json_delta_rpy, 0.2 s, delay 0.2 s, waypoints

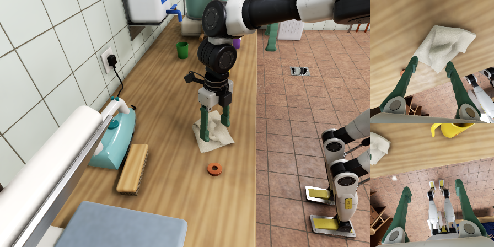R 512 17 220, 0 0 -100, 0 -100 0, 124. L 664 332 57, 0 -1 -100, -58 -82 1, 81. Camera 600 881 567, 21 -72 -66, -97 -22 -7

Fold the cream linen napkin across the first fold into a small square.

{"right": {"position": {"x": 0.3, "y": -0.2, "z": -0.1}}, "left": {"position": {"x": -14.0, "y": -72.1, "z": 22.1}, "rotation": {"roll": 7.5, "pitch": -9.4, "yaw": -31.3}, "grip": 0.26}}
